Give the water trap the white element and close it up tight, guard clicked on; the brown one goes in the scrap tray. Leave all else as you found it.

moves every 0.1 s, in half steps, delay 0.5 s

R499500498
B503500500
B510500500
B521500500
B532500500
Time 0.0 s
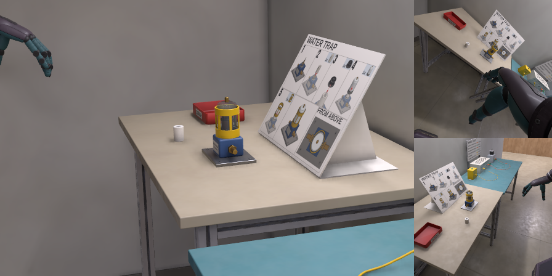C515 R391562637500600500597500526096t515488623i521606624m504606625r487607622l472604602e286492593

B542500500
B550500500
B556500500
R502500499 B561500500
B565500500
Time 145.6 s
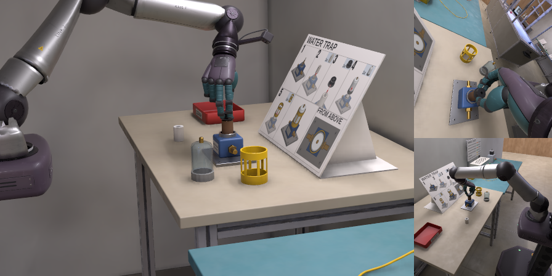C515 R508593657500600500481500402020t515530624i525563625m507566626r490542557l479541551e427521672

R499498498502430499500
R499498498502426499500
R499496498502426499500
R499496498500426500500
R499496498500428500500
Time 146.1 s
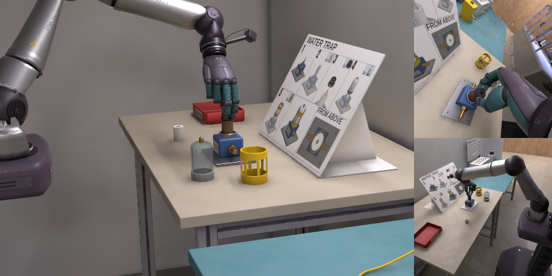C515 R508593657500600500527500404020t515529624i525563625m507566626r490542556l478541551e417512668

R499496498502430499500
R499496498502432499500
R499494498502436499500
R499494498502438499500
R499494498502444499500t506531487m499484492r500501499
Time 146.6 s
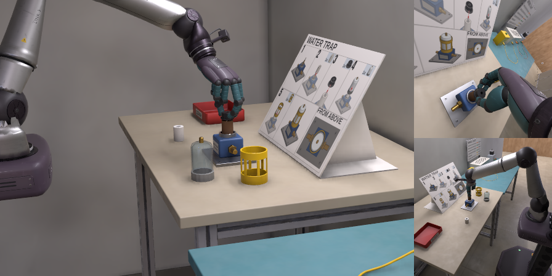C515 R508593657499600499575500433020t515529624i525563625m507566625r490542556l478541551e408503658

R499494498502450499500
R499494498502456499500
R499494498502462499500
R500494500502476499500
hold
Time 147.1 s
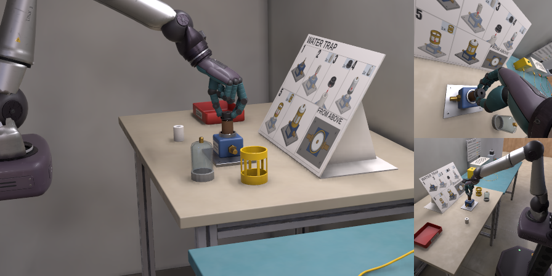C515 R508593657499600500598501479020t515529624i525563625m507565625r490542556l478541551e406497645

hold
R500494500500500500500
hold
R500494500500498500500
R500494500500488500500
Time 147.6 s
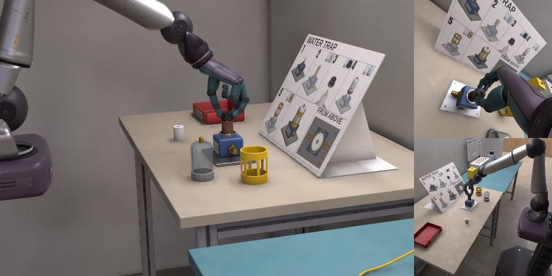C515 R508593657500600500600500508020t516529624i525563625m506565625r490543556l478541551e407496635

R500494500500476500500
R500494500502464499500
R498494501502456499500
R498494501502450499500
R498496501500446500500
R498496501500442500500
R498496501500438500500
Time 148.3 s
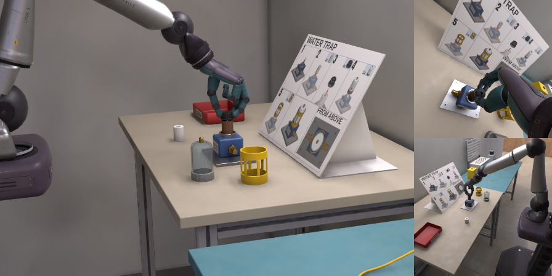C515 R508593657500600499599500515020t517529624i525563625m506565625r490543556l478541551e408495633

R498494501503432501500t503531487m500487494
R498494501503428501500
R498494501502426499500
R498494501502426499500
R498494501500424500500
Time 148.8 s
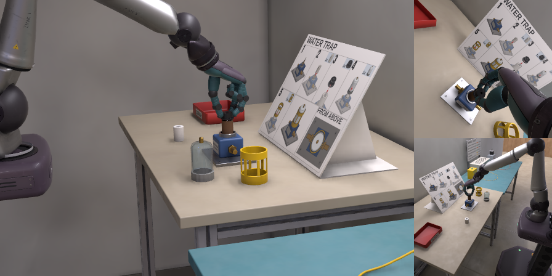C515 R508593657500600499586500551019t517529624i525563625m506563624r490543556l478541551e412497620

R498496501500424500500
R498496501500424500500
R498496501501424502500
R498496501501424502500
R498496501500426500500
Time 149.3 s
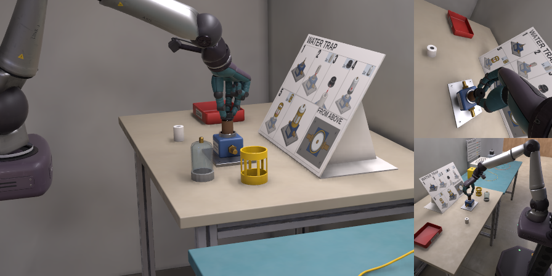C515 R508593657500600500547500588019t516529624i525563625m507563624r490543556l478541551e422503607

R496496500498430501500
R496496500498434501500
R497496499498438501500
R498496501498440501500
R496496501498446501500
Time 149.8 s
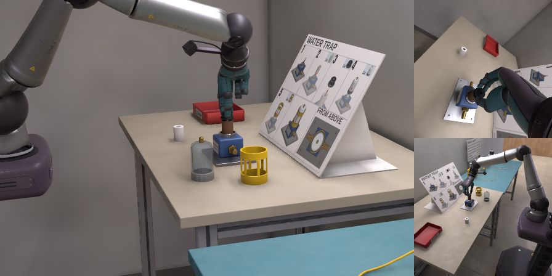C515 R508593657500600501490499599019t517529624i525563625m507563624r490543556l478541551e436513602

R496496500498450501500
R497496499500456500500
R497496499500462500500
R497496499500476500500
hold
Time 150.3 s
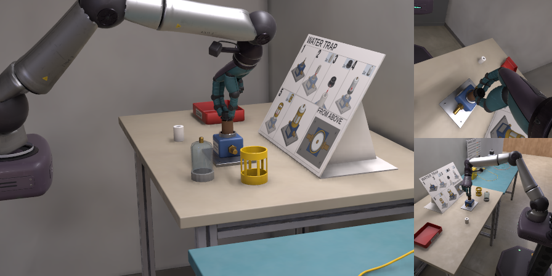C515 R508593657500600500442500581019t517530624i525563625m507564625r490543556l478541551e447523605

hold
R497496499498500501500
hold
hold
R497498499t501524492i497488497m499490496
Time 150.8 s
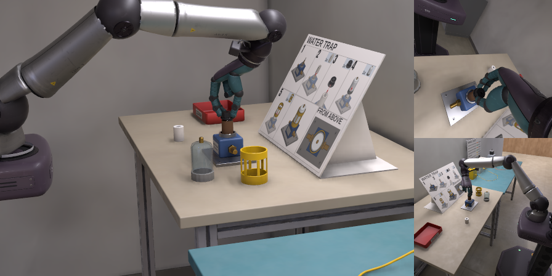C515 R508593657500600501419500559019t516530624i525563625m507564624r490543556l478541551e453529610

R496500500t500508498i499496499m500496499
R496502500t500499500i500501500m500501500
Rt501497500i500503500m500503500
Rt501496500i500505500m500505500
Rt500490499i500511499m500512500r500498504l500499504
Ri499508500m500510501r500499504l500499503
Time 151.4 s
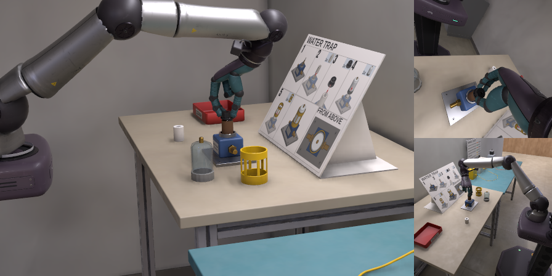C515 R508593657500600500418500558019t516530624i525564625m507564624r490543556l478541551e453529610

R499498498t499495500m500505501r500498507l501498506
Rl500499503
Rm500499500r500500504
Rr500500502l500500502
Rr500500502
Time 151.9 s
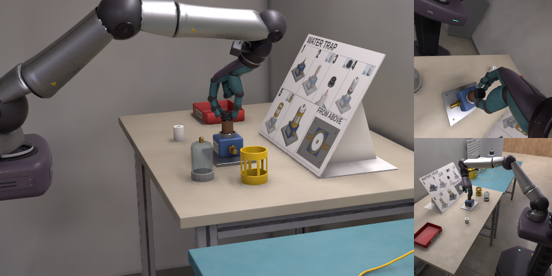C515 R508593657500600500418500558030t516524625i525569625m507569625r490543556l478541551e453529610

hold
Rr500500502l501500502
Rr500499501
R497498499500504500500
R497498499500520500500
R497498499500538500500
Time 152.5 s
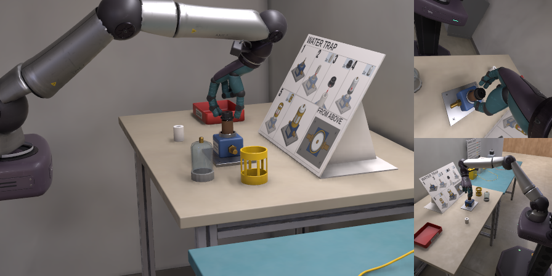C515 R508593657500600500418500558041t516519625i524574626m507575625r490541565l478539558e453530610

R499498498499554498500
R499498498500566500500
R499498498502574499500
R497498499502580499500
R497498499501588497500
R497498499499594498500
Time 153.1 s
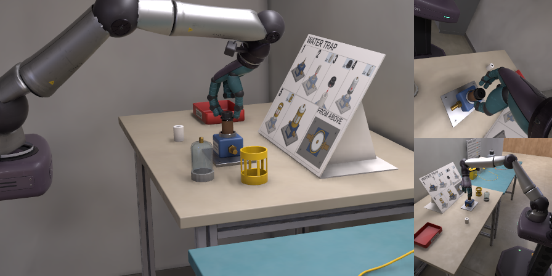C515 R508593657499600500428500569041t516519625i524574626m507575625r490540566l479539559e452528609

R497498499500600500500
R497498499502604499500
R497500499501610497500
R497498499499612498500
R497498499499608498500
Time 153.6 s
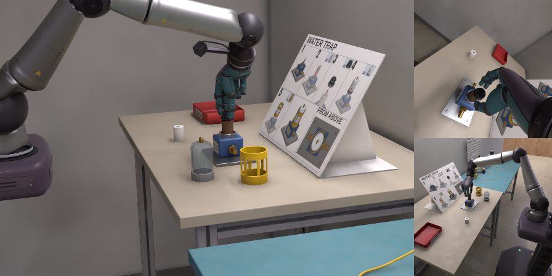C515 R508593657500600500480500598041t516519625i524574626m507575625r490540566l479539559e440517602

R497498499499604498500
R498498501499596498500
R498496501499584498500
R499494503499576498500
R498496501499572498500
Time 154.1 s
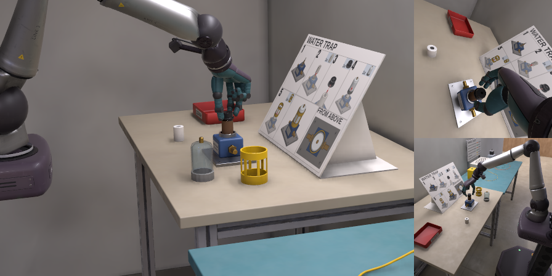C515 R508593657499600500560501580041t516519625i524574626m507575625r490540566l479539559e422502608

R499498503497572499500
R500498500497574499500
R500496500497578499500
R500496500497590499500
R500496500496602500500
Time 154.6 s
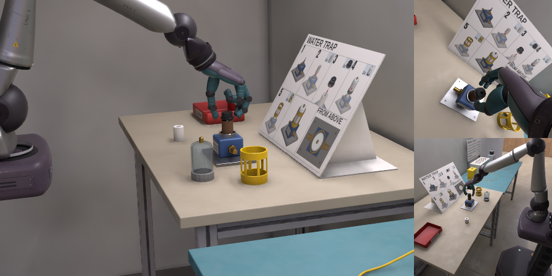C515 R508593657499600501597501523041t516519625i524574626m507575625r490540566l479539559e410496627

R500496500496608500500
R500496500496608500500
R499496498497606499500
R497498499498600501500
R498498501498594501500
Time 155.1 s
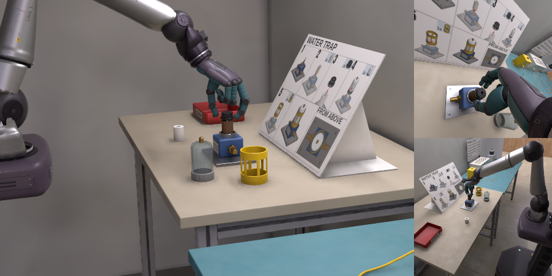C515 R508593657499600502592501462041t516519625i524574626m507575625r490540566l479539559e406497646

R498498501499588503500
R498498501499582503500
R497500499499574503500
R497500499499566503500
R496500500499556503500
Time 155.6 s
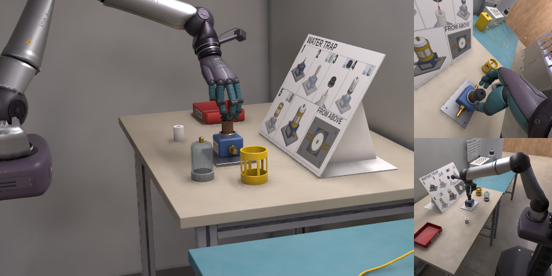C515 R508593657501600501535500407041t516519625i524574626m507575625r490540566l479539559e412508666

R497500499501536502500
hold
hold
R497498497500502500500
hold
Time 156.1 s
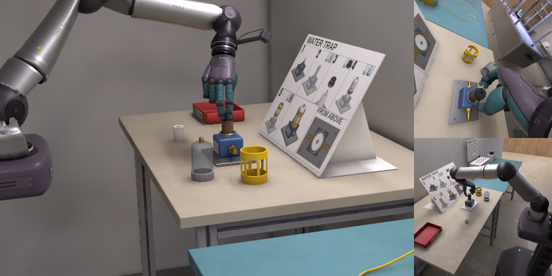C515 R508593657500600500477500403041t516519625i524574626m507575625r490540566l479539559e425520673

R499498496500500500500
Rt499505500i500494500m500495500
hold
Rt500505500i500494500m500495500
Rt500505500i500494500m500495500
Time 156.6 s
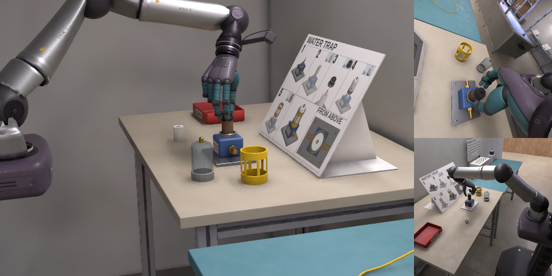C515 R508593657500600500465500406041t516519625i524574626m507575625r490540566l479539559e429524673

Rt500504500i500494500m500495500
Rt500505500i500494500m500495500
Rt500505500i500498500m500495500
Rt500501500m500494500
Rt501511497i499492498m499495498r500500499l500500499
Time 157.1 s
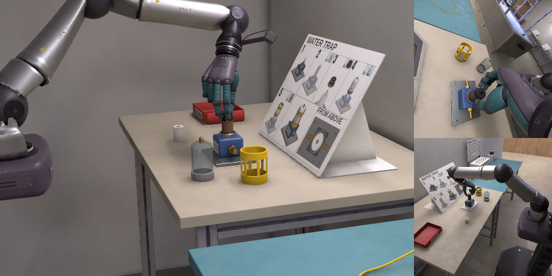C515 R508593657500600500466500406030t515524625i524568626m507569625r490540566l479539559e429524673

Rt502520493i498487496m499490495r500500497l500500497
Rt503526491i497485495m499488494
Rt502521493i497488496m500489495r500500497
Rr500500497l501501498
Ri498488496l501501498
Rr500500497l501501498
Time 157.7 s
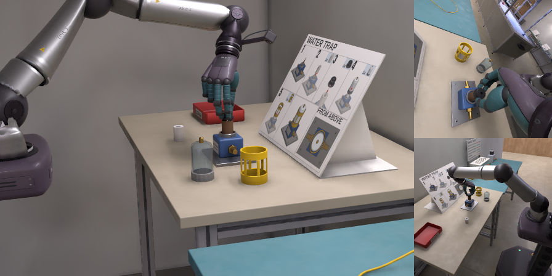C515 R508593657500600500466500406021t515528625i524563626m506565626r490540565l479539559e429524673

Rr500501497l500500498
R499498498500498500500
R497498499500488500500r500501497l500500498
R497498499502476499500
R497498499502464499500
R499498498502456499500t503523492i498486495m499487494r500501499l500501499
R499498498500448500500t503526490i497485494m499486493
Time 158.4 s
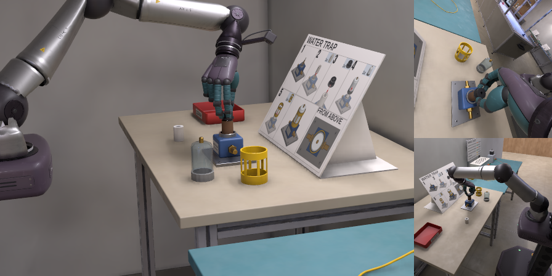C515 R508593657500600500466499406020t515529624i524563626m506565626r490540559l479540554e429524673

R499498498500444500500t503529488i497484494m499484492l500501499
R499496498500438500500t503526490i497486495m500486493r499501499
R497496499502434499500t503529489i497484495m500485493
R497496499501430497500r499501499
R499496498501430497500t502526490i497485495m500486493
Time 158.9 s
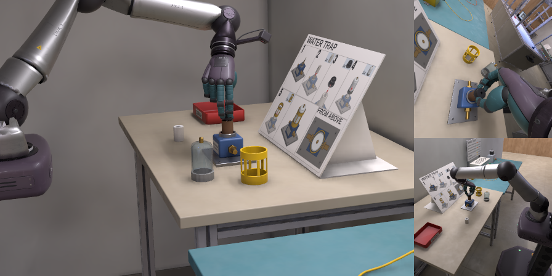C515 R508593657500600500488500401020t515529624i525563626m506565626r490541557l478541552e425520672

R499496498500428500500t503529489i497484494m501484493r500501500
R499496498500426500500
R499496498500426500500t502526490i498485494m501486493
R497496499502426499500t502520493i499489496m500488494
R497496499502430499500
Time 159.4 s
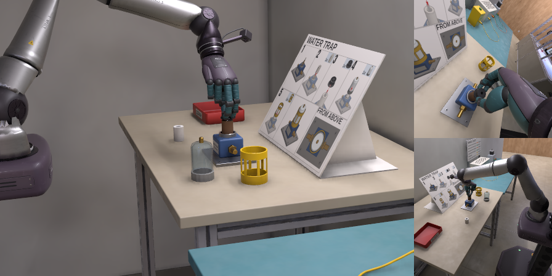C515 R508593657500600500537500407020t515529624i524563626m505564625r490542556l478542551e415511668

R499494498502432499500t503522492i498489496
R499494498502436499500t503525491i497487495m499486493
R499494498502438499500t504528490i497486495m499485493
R499492498502444499500t504530489i497485495m499484493
R499492498501450497500
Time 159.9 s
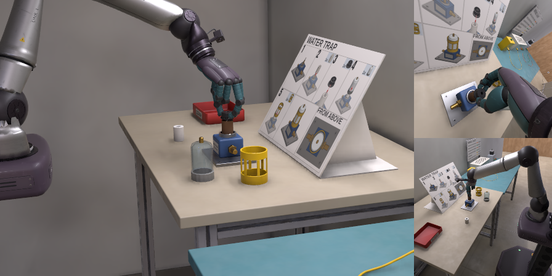C515 R508593657499600500582500442020t514528624i524562625m506565626r490543556l478542551e407502657

R499494498500456500500
R499494498500462500500
R499494498500476500500
hold
R499494498
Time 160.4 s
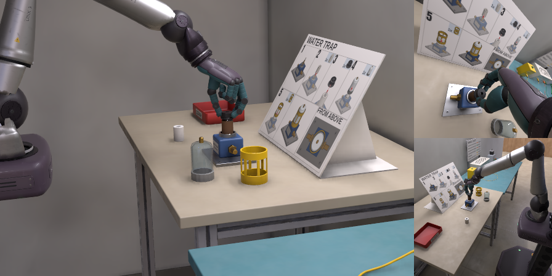C515 R508593657499600500599500487020t514529624i524562625m505564625r490543556l478542551e406497643

hold
hold
R499494498500486500500
R499494498500474500500
R499494496502462499500
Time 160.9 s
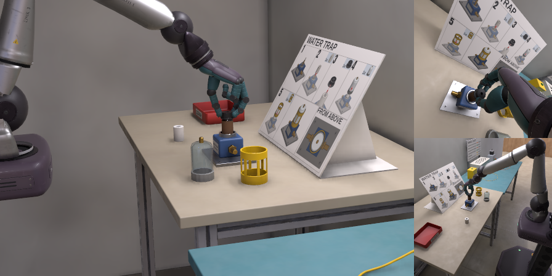C515 R508593657500600499600500508019t514528624i524562626m505564626r490543556l478542551e407496636

R499494496502456499500
R499494496501450502500
R499494498501446502500
R499494498501442502500
R499494498502438499500
R499494498502432499500
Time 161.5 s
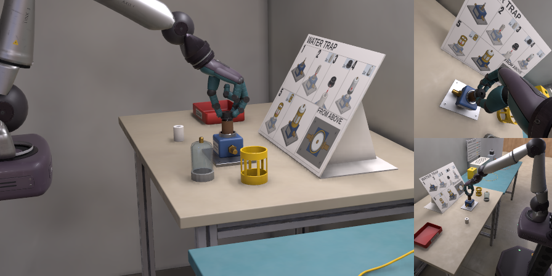C515 R508593657500600499598500521019t515528624i524562626m505564625r490543556l478542551e408495631

R499494498502428499500
R499494498503426501500
R499494498501426502500
R499494498501424502500t501530488i497484494m501485492
R497500499501422502500m501488494
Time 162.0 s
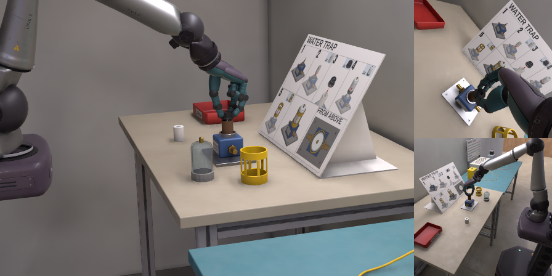C515 R508593657500600499581501559019t515528624i524562626m505564625r490543556l478542551e414497618

R497502499501422502500
R497502499501422502500
R497502499500424500500
R497502499500426500500
R497502499499430503500
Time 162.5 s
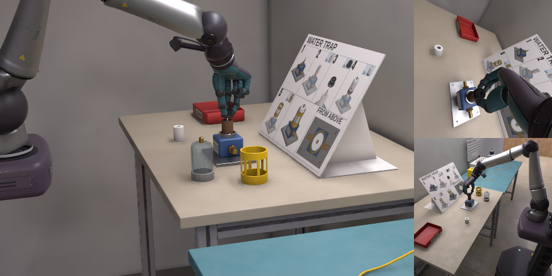C515 R508592657500600500537500593018t516529624i524562626m505562625r490543556l478542551e424504607

R497504499499432503500
R497504499499436503500
R496504500498440501500
R497502499498446501500
R497502499498450501500
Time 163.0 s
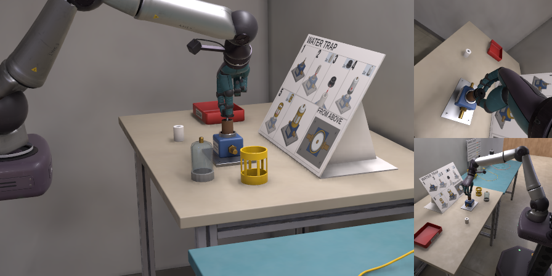C515 R508592657501600500478500598019t515529624i524563626m507563625r490543556l478542551e438515603

R497502499498456501500
R497502499498462501500
R497502499498474501500
hold
hold
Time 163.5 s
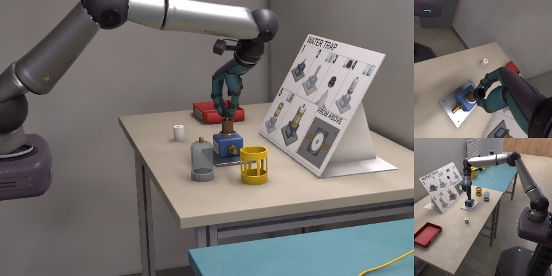C515 R508592657501600501436500576019t515529624i524563626m507563625r490543556l478542551e448524607

hold
R497498499
R497494499
R497490499
R497488499
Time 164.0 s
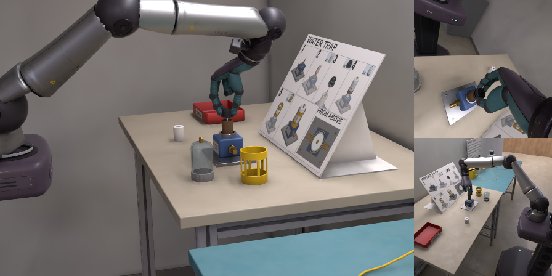C515 R508592657501600501419500558019t515529624i524563626m507563625r490543556l478542551e452528611

R496488500t502525491i497485494m499488495
R496486500t501519494i498487496m499491496
R496486500
R496488500i498488496
Rt502521493
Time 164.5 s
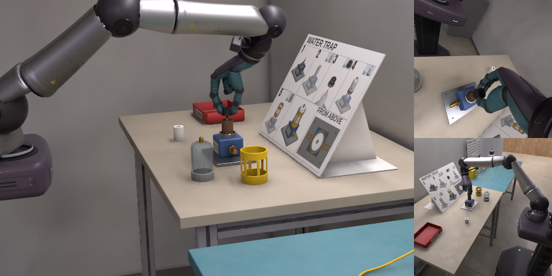C515 R508591657501600500418500558019t514529624i524563626m507563625r490543556l478542551e452528611

hold
hold
hold
hold
hold
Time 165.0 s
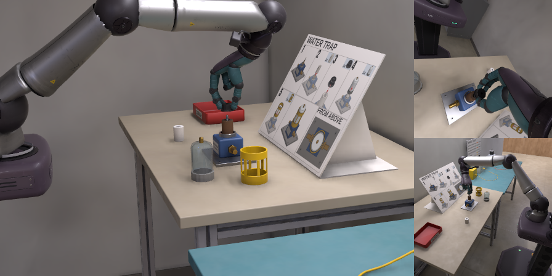C515 R508588657500600500418500558019t513528624i525562626m506563625r490543556l478542551e452527611

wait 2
R496496501500506500500
R497492503500514500500
R496488506500520500500
R496488506500522500500
R495488508500522500500
R495490510500524500500t504521493i497488495
R497490514502526499500
R497494514502530499500
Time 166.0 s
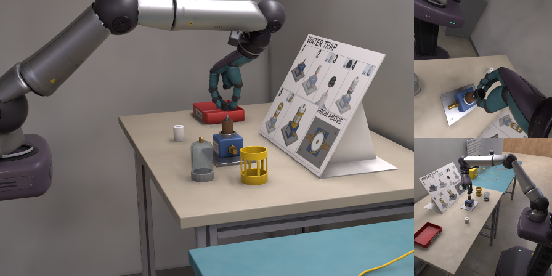C515 R508587658500600500420500560019t514529624i524562626m506563625r490543556l478542551e451527611

R496496517500530500500
R494498519500532500500
R493502522500534500500
R496502523502536499500
R494502524502536499500
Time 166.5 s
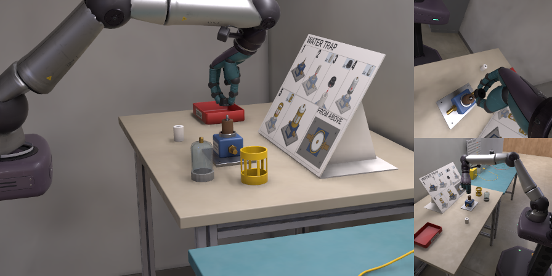C515 R507585660500600500433500574019t515529624i524563625m506563624r490543556l478542551e448523609

R495502526500536500500t501521493i498487496m501492497
R495504527500538500500
R496504529500540500500
R496504529501540497500
R496506529501540497500t502524492i498486495m499491497
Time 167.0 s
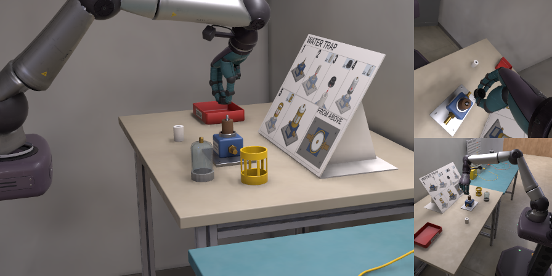C515 R507585665500600500454500589019t515529624i523563625m506563624r490543556l478542551e443518608

R494506530499542498500t502521493i498487495m499492497
R494506530500542500500
R492504531500542500500i497487496
R492504529502542499500
R492504531502542499500
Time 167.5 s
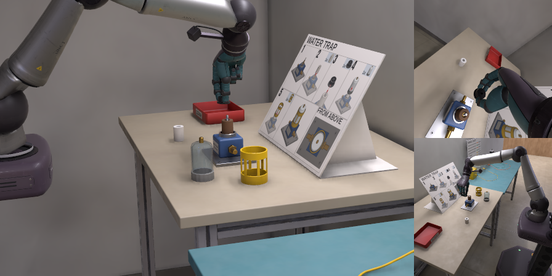C515 R506587671499600500482500598019t515529624i524563626m507563625r490543556l478542551e437513609

R493506533502542499500
R494506530499542498500
R494508530499542498500
R495508527499542498500
R495510527500540500500t502522493i498486495m500491497
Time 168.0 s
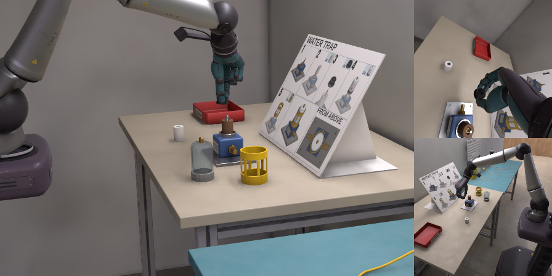C515 R506588678499600500515500599019t514529624i524563626m506563625r490543556l478542551e431507613

R495514526500538500500t502521493i498487495
R495520526500538500500
R496528523499536498500
R497538520499534498500t503522492i497487495m500491496
R499544513499528498500t503521494i497487496
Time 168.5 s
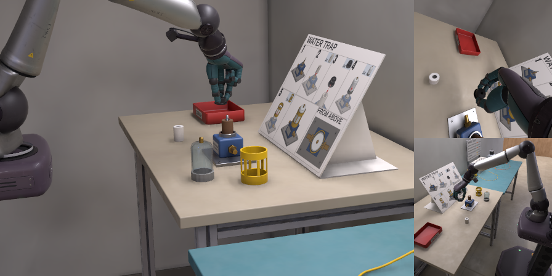C515 R505590685500600500546500589019t514529624i524563626m506563625r490543556l478542551e424502620

R496548506500520500500
R498546501500514500500t502521493m500492497
R499546498500512500500
R499544498499510498500
R497540499499508498500
